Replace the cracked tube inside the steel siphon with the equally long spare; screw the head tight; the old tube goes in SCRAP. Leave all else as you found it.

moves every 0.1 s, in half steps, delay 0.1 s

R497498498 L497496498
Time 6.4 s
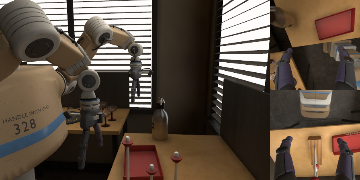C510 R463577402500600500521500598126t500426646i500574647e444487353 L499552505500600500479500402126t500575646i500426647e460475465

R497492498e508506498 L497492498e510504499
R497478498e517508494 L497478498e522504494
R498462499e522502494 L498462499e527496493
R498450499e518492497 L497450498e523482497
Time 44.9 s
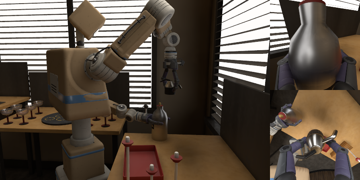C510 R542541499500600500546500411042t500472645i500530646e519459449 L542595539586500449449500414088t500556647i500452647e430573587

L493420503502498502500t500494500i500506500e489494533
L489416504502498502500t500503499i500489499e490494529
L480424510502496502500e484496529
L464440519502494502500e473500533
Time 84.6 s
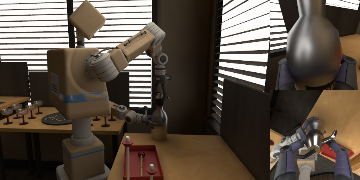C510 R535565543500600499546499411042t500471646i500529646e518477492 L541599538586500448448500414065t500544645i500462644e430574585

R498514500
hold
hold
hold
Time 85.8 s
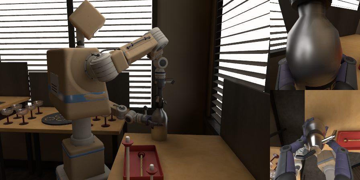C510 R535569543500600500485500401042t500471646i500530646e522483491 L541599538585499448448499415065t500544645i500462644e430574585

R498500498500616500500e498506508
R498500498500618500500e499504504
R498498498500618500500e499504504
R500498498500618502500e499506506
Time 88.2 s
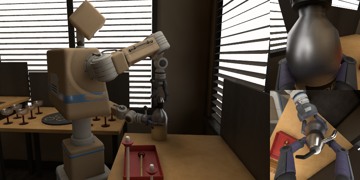C510 R535570543500600500585500553042t500471646i500530646e523486491 L541599538585500448448500415065t500544645i500462644e430574585

R498482500500492500500t500497500i500503500
R498462500t500496499i500505499
R498440500500502500500t500495500i500506500e477458502
R496422497500498500500t500496499i500504500e469446502
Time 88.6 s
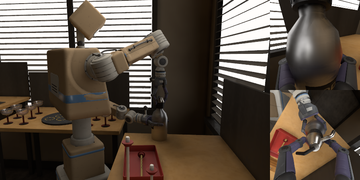C510 R535566543500600500582500558050t500466646i500533646e522484491 L541599538586500448448500414065t500544645i500462644e429574585

R496420497500482500500t500497500e467452504
R496446497500444500500t500499500e471466504
R496478499500408500500
R498496498500390498500
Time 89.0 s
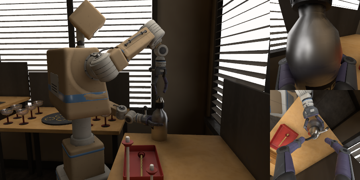C510 R535552543500600501570500571057t500462646i500536646e516474491 L541599538586499448448500414065t500544645i500463644e430574585

R498498498500388498500
R496498497500388500500 Li500556475
R496498499500388500500
R498498500500388500500
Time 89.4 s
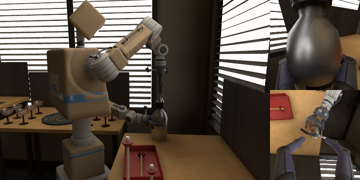C510 R535552543500600500496500600057t500463646i500536646e513470490 L541599538586499448448500414065t500544645i500463644e430574585

R496498497500388500500e495498503
R496498497500386498500
R496498497500388500500e502504502
R496498497500386500500e503508505
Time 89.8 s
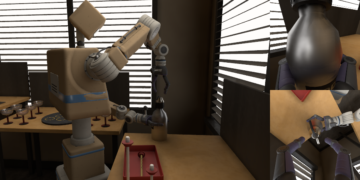C510 R535552543500600500424500565057t500463646i500536646e512468490 L541599538586499448448500414065t500544645i500463644e430574585

R498498500502388500500e503508505
R498498500500388498500e501506504
R498496500500386498500
R496498499500386500500e499502504
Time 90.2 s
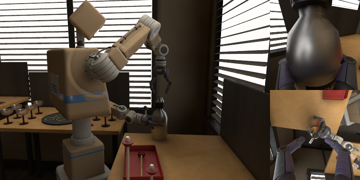C510 R535552543500600500401500489057t500463646i500536646e512468490 L541599538586500448448500414065t500544645i500463644e430574585

R496498497500390500500e501506504
R498498498500390500500e502506502
R498496498500386498500e499504504
R496496499500388498500e502504502
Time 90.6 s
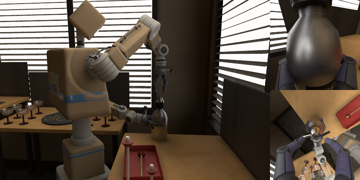C510 R535552543500600500442500419057t500463646i500536646e512468490 L541599538586499448448500414065t500544645i500463644e430574585

R496498499500388500500
R498498498500388500500e499504504
R498500498502386500500
R496510497502388500500e507510504
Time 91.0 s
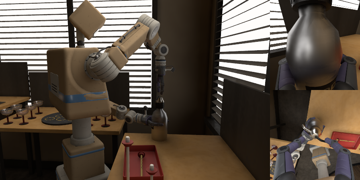C510 R535552543500600500520500402057t500463646i500536646e511468490 L541599538586499448448500414065t500544645i500463644e430574585

R496524497500388498500e513520507
R498540500500386498500e516526509
R498548500500386500500e510522510
R496550499500394500500
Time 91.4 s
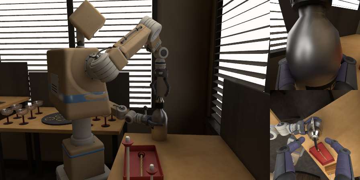C510 R535557543500600500586500449057t500463646i500536646e514470490 L541599538586499448448500414065t500544645i500463644e430574585

R496550497500406500500
R496540497502438500500
R498530500502468500500
R498516500
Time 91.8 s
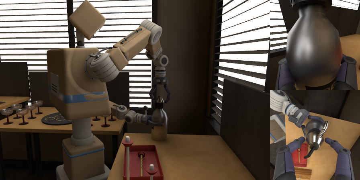C510 R535568543499600500599501512057t500463646i500536646e514473492 L541599538586499448448500414065t500544645i500463644e430574585

R498504500500498498500
hold
R496496497
hold
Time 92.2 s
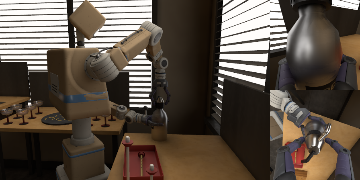C510 R535570543500600500599500517057t500463646i500536646e515474493 L541599538586499448448500414065t500544645i500463644e430574585

hold
Rt500505500i500495500
hold
Rt500505500
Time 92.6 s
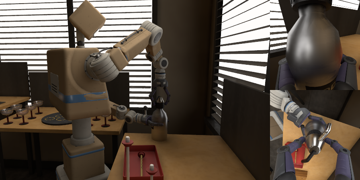C510 R535570543500600500599500516053t500465646i500535646e515474493 L541599538586499448448500414065t500544645i500463644e430574585

Rt500505500i500495500
Rt500499500i500496500
Rt500507498i500490498
Rt500524492i500467488
Rt500539483i500449472
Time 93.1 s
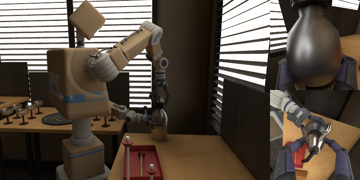C510 R535570543500600500599500516045t500468646i500530646e515474493 L541599538586499448448500414065t500544645i500463644e430574585

R498496500500502500500t500542479i500446465
R498496500500520500500t500542480i500446467
R498496498500544500500t500539482i500448469
R498496498500572500500t500537484i500450472
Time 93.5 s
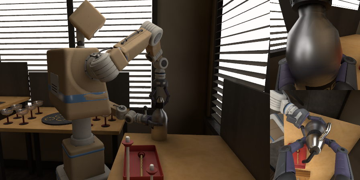C510 R535570543500600500600500506042t500470645i500529646e515475493 L541599538586499448448500414065t500544645i500463644e430574585

R498498500500594500500t500535485i500451474e523530496
R498498498500606500500i500452475
R496498497500606500500t500534486i500453476
R496498497500610500500i500454476
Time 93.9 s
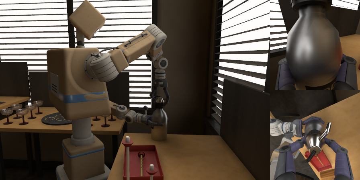C510 R535570543500600500582500442042t500470645i500529646e519479492 L541599538585500448448500415065t500544645i500463644e430574585

R496498497500612502500t500533487i500454477
R498498498500612502500
R498498498500610500500
R496498497500608500500e506514501
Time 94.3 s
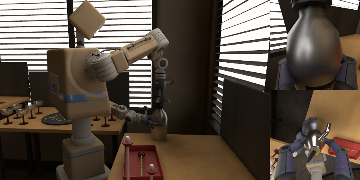C510 R535570543500600500514500401042t500470645i500529646e522484491 L541599538585500448448500415065t500544645i500463644e430574585

R496498497500610500500e500504502
R498498498500612500500
R498498498500610500500e499504504
R498498498500610500500e497498504
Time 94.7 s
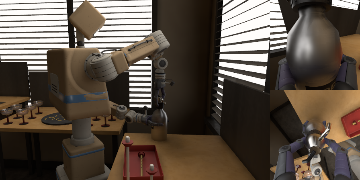C510 R535570543500600500439500421042t500470645i500529646e523486491 L541599538585500448448500415065t500544645i500463644e430574585

R496498497500612500500
R498498498500608500500e499504504
R498498498500610500500e497500504
R496498497500612500500e497500504
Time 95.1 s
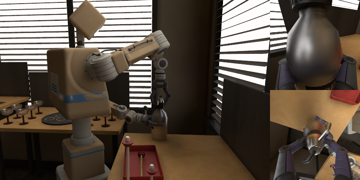C510 R535570543500600500401500490042t500470645i500529646e523486491 L541599538585500448448500415065t500544645i500463644e430574585

R498498498500610500500e500504502
R498498498500610500500e497500504
R498498498500610500500
R496498497500610500500t500532488i500455478e499504504
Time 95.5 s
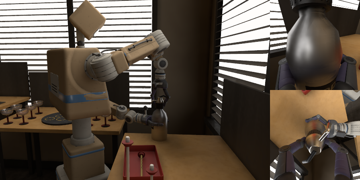C510 R535571543500600500423500564042t500471645i500529646e523485491 L541599538585500448448500415065t500544645i500463644e430574585

R498498498500612500500e497500505
R498498498500610500500e497502505
R498498498500608500500e499504504
R498498498500610502500e499504504
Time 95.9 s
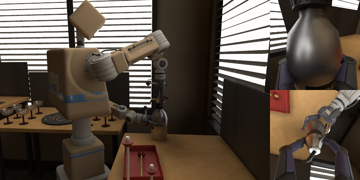C510 R535571543500600500494500600042t500470645i500529646e523485491 L541599538585499448448500415065t500544645i500463644e430574585

R498498498500608502500t500531488i500456479
R496498497500606500500i500457479e499504504
R496498497500596500500
R496498497500574500500t500530488
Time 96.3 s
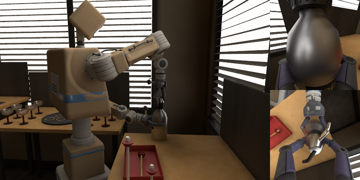C510 R535571543500600500565500576042t500470645i500529646e523486491 L541599538585500448448500415065t500544645i500463644e430574585

R498498498500548500500
R498498498500524500500
hold
hold
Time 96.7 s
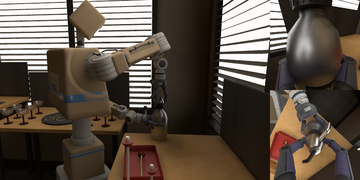C510 R535571543500600501585500552042t500470645i500529646e524488491 L541599538585500448448500415065t500544645i500463644e430574585

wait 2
R496496497500496500500t500517495i500476492
R496494497500492500500t500499500i500499500
R498492498500490500500t500498500i500502500
R498484498500488500500t500496500i500503500
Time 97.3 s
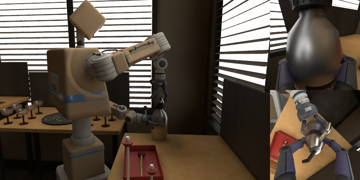C510 R535571543500600501584500555044t500470645i500530646e524487491 L541599538586500448448500414065t500544645i500463644e430574585

R496466497500488500500t500495500i500505500e484474507
R496446499500488500500t500495500i500505500e477458504
R496424499500486500500t500497500e469448504
R496416497500476500500e464448505
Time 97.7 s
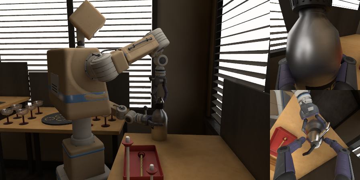C510 R535564543500600501578500562055t500464645i500535646e522482490 L541599538586500448448500414065t500544645i500463644e430574585

R496440497500442500500t500500501e468460506
R496476497500410500500
R498492498500394500500
R498496498500390500500
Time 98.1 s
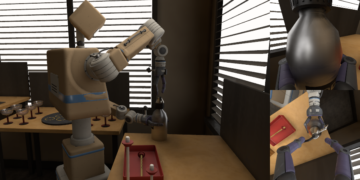C510 R535553543500600501548500587057t500463646i500536646e516473490 L541599538585499448448500415065t500544645i500463644e430574585

R496498499500390498500
R496498499500390498500
R496498497500392500500
R498498498500390500500e493496505 Lt500461489i500556476
